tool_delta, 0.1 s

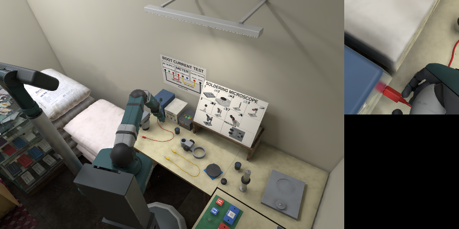R -234 1307 1235, -38 69 62, 57 70 -43, 13, tips 17 27 106, 17 67 108, 6 43 74. Base. Camera 2156, -7 72 69, 100 9 0

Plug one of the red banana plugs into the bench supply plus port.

R500500498500500500499t500501499i500498500m500501501 B500500500
